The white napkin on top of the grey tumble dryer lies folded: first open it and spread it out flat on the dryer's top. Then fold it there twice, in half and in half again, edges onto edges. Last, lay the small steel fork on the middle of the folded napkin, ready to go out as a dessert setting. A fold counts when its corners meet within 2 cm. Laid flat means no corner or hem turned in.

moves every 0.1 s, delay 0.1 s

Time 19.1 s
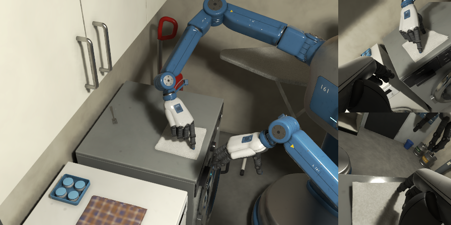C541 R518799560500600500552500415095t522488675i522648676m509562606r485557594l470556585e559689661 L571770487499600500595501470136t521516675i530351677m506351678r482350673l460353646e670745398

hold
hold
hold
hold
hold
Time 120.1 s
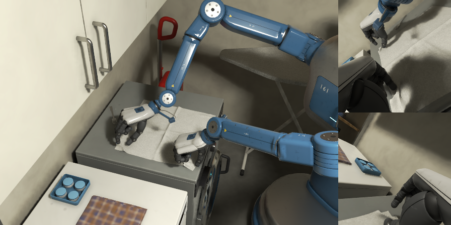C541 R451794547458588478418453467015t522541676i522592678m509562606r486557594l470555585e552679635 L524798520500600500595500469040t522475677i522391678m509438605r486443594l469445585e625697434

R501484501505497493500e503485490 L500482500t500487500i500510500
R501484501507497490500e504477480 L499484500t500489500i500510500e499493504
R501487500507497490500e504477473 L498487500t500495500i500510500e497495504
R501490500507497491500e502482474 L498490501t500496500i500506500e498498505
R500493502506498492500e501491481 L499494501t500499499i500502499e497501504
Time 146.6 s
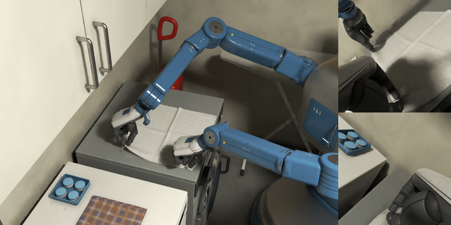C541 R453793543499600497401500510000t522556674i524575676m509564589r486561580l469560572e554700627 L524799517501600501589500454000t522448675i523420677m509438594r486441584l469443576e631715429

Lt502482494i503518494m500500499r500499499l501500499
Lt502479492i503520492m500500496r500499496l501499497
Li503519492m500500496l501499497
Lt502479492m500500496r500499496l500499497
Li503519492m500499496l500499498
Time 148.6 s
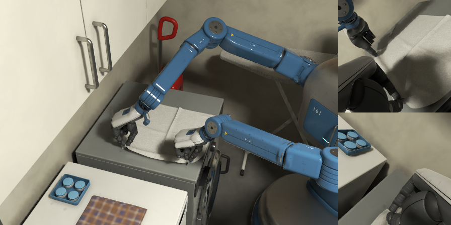C541 R453793543499600497401500510000t522556674i524575676m509564589r486561580l469560572e554700627 L525792519500600498589499454000t522445676i523425677m510436589r485439580l469441572e631711431

hold
hold
hold
Li504523490
hold
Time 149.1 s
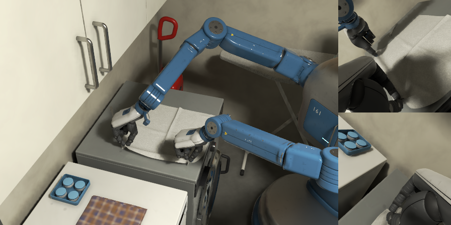C541 R453793543499600497401500510000t522556674i524575676m509564589r486561580l469560572e554700627 L525792519500600498589499454000t522445676i524425677m510436589r485439580l469441572e631711430

hold
hold
hold
hold
Lt502475490
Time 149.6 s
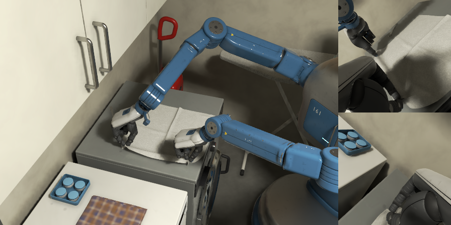C541 R453793543499600497401500510000t522556674i524575676m509564589r486561580l469560572e554700627 L525792519500600498589499454000t522445676i524425677m510436589r485439580l469441572e631711430

hold
hold
hold
hold
hold
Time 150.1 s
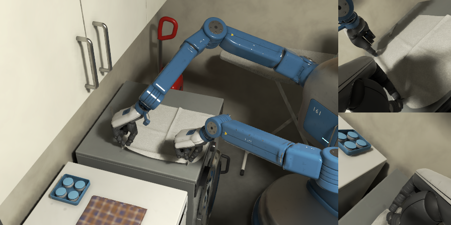C541 R453793543499600497401500510000t522556674i524575676m509564589r486561580l469560572e554700627 L525792519500600498589499454000t522445676i524425677m510436589r485439580l469441572e631711430

hold
hold
hold
hold
hold
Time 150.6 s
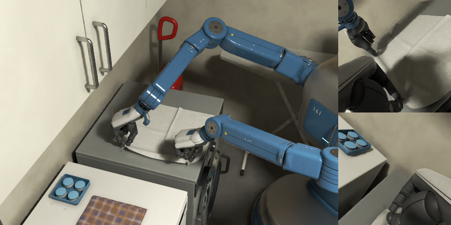C541 R453793543499600497401500510000t522556674i524575676m509564589r486561580l469560572e554700627 L525792519500600498589499454000t522445676i524425677m510436589r485439580l469441572e631711430

hold
hold
hold
hold
hold
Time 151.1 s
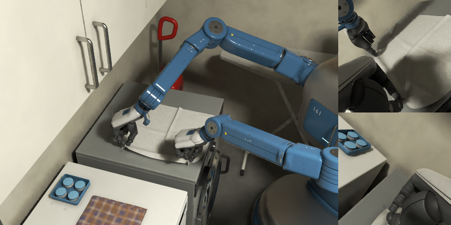C541 R453793543499600497401500510000t522556674i524575676m509564589r486561580l469560572e554700627 L525792519500600498589499454000t522445676i524425677m510436589r485439580l469441572e631711430

hold
hold
hold
hold
hold
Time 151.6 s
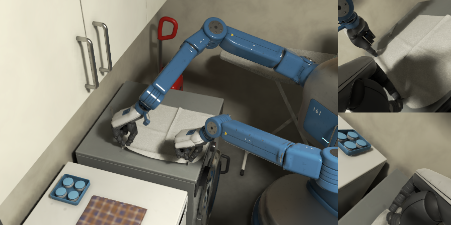C541 R453793543499600497401500510000t522556674i524575676m509564589r486561580l469560572e554700627 L525792519500600498589499454000t522445676i524425677m510436589r485439580l469441572e631711430

hold
hold
hold
hold
hold
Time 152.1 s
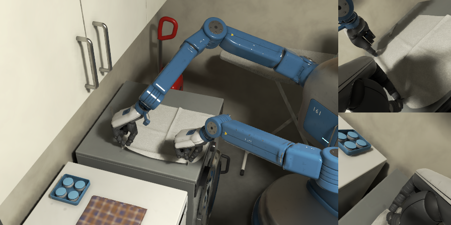C541 R453793543499600497401500510000t522556674i524575676m509564589r486561580l469560572e554700627 L525792519500600498589499454000t522445676i524425677m510436589r485439580l469441572e631711430

hold
hold
hold
hold
hold
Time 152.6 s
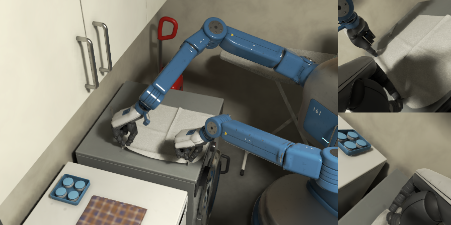C541 R453793543499600497401500510000t522556674i524575676m509564589r486561580l469560572e554700627 L525792519500600498589499454000t522445676i524425677m510436589r485439580l469441572e631711430

hold
hold
hold
hold
hold
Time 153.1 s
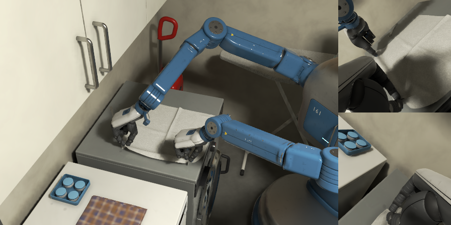C541 R453793543499600497401500510000t522556674i524575676m509564589r486561580l469560572e554700627 L525792519500600498589499454000t522445676i524425677m510436589r485439580l469441572e631711430

hold
hold
hold
R503491504498500501500 L502492502500501501500
R505484509496501502500 L503486506499501501500e498493506
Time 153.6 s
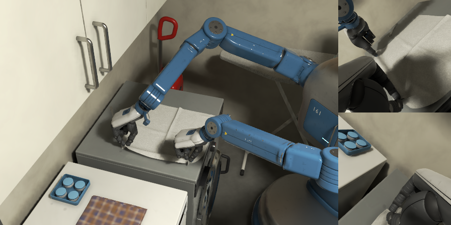C541 R453793543499600497401500510000t522556674i524575676m509564589r486561580l469560572e554700627 L525792519500600498589499454000t522445676i524425677m510436589r485439580l469441572e631711430

R507478516494502502500 L505480511498500501500
R508475520493502502500 L506476515497500501500
R509473526493502502500 L508474521497501501500
R511473529492502502500 L510473527497501501500
R512474533491502502500 L512475532496501501500e493480524
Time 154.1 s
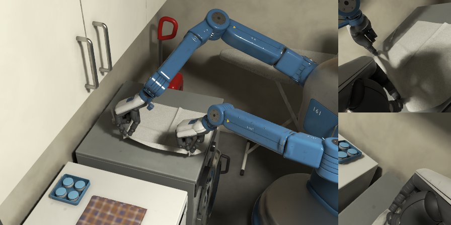C541 R456782552495599486401496513000t522556674i524575676m509564589r486561580l469560572e559696643 L527782525498600494588499453000t522445676i524425677m510436589r485439580l469441572e631703435

R512476537491502501500 L513476535496501501500e493478527
R513480540490503501500 L513480537496501501500
R514484540490503501500 L514484538496501501500
R514490541490502501500 L514489540496501501500
R514494542490502501500i504481492 L515493541496501501500e490486536
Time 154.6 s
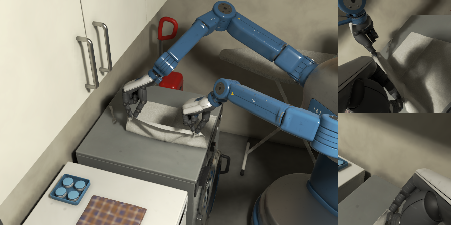C541 R462771571489595469402495519000t522556674i524575676m509564589r486561580l469560572e570700671 L533771544495599487587498452000t522445676i524425677m510436589r485439580l469441572e628691448

R514499544490503501500 L515499542496501501500e488493535
R514503544490503501500 L515502542496501501500e482510530
R514508542490502501500t501522492i502480491 L514507540496501501500e477525526
R514512541490502501500 L514511539496501502500e475532526
R513516541490502501500 L514515538496501502500e475537528
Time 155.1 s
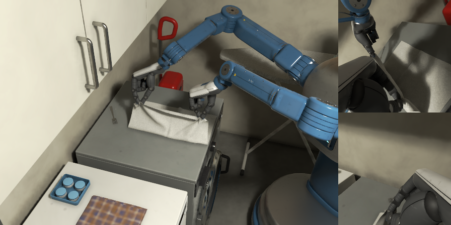C541 R469770593484586452403496524000t523556675i526575676m509564589r486561580l469560572e586718697 L540771566493598480587496450000t522445676i524425677m510436589r485439580l469441572e621691465

R513518539490502501500 L514517538496501501500e477536531
R513521538491502501500 L513520536496500501500e480533533
R512521535491502501500 L513521534496501501500e482533533
R510522529492501500500 L511522528496501501500e486528531
R508522522494501500500 L508522521497501501500
